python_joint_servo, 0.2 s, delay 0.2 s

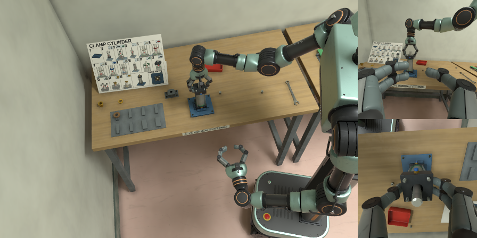R joints 40 2 55 1 -94 -22, 618 -251 1024, 0 0 -100, 93 36 0, 54, tips 0 -36 145, 12 35 146, -12 35 146. L joints -11 11 84 114 -73 -20, 422 94 1081, 37 -92 11, -93 -37 0, 29, tips 0 24 129, 12 -23 131, -12 -23 131. Torso joints 943. Base. Camera 395 754 2317, 19 -52 -84, -97 -21 -9
right.servo_j([0.693, 0.027, 0.957, 0.023, -1.643, -0.380])
right.gripper.move(0.054)
right.move_thumb(0.000, -0.036, 0.145)
right.move_index(0.012, 0.035, 0.146)
right.move_middle(-0.012, 0.035, 0.146)
left.servo_j([-0.189, 0.190, 1.460, 1.982, -1.266, -0.351])
left.gripper.move(0.029)
left.move_thumb(0.000, 0.024, 0.129)
left.move_index(0.012, -0.023, 0.131)
left.move_middle(-0.012, -0.023, 0.131)
torso.move(0.943)
base.move(0.000, 0.000, 0.000)

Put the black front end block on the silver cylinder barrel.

right.servo_j([0.693, 0.026, 0.947, 0.023, -1.634, -0.380])
right.gripper.move(0.039)
right.move_thumb(0.000, -0.014, 0.139)
right.move_index(0.012, 0.017, 0.142)
right.move_middle(-0.012, 0.017, 0.142)
left.move_index(0.012, -0.022, 0.131)
left.move_middle(-0.012, -0.023, 0.130)
